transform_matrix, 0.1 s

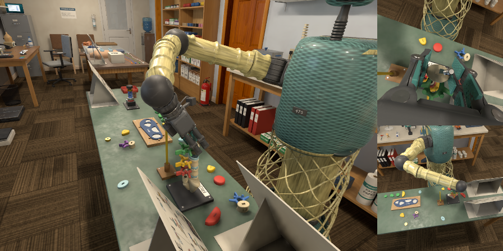R 693 -93 956, -56 10 -83, 17 98 0, 45. Base. Camera 1103 365 1316, -57 -70 -44, -78 62 3
matrix: -0.813 0.174 -0.555 0.693 0.144 0.985 0.098 -0.093 0.564 -0.001 -0.826 0.956; gripper: 0.045
base: 0.000 0.000 0.000

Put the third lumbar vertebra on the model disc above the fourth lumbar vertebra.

matrix: -0.816 0.174 -0.551 0.694 0.144 0.985 0.098 -0.094 0.560 0.001 -0.829 0.944; gripper: 0.035
